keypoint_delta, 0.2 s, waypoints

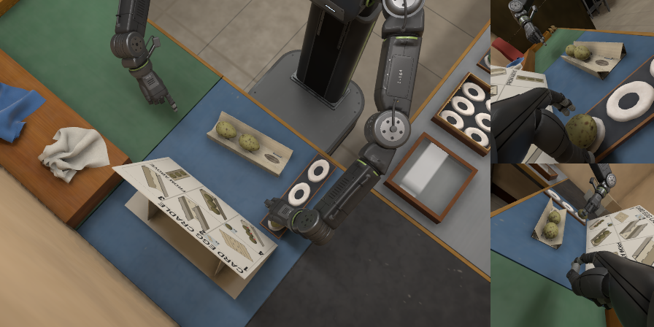R -237 1326 639, 0 100 0, 59 0 -81, 0, tips 27 66 79, 24 92 102, 5 34 54, -8 32 49, -18 31 46. L 112 1368 302, -1 100 0, 77 1 -64, 64, tips 13 -1 105, 20 -77 105, 5 -77 105, -9 -34 56, -18 -32 50. Base. Camera 1419, 1 95 31, 100 -1 0

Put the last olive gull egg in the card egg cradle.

R499501500t500500499i500500500m500499500r500499500l500500500 L499504500497499504503500497t500500500i500500500m500500500r500499499l500500500 B500500500
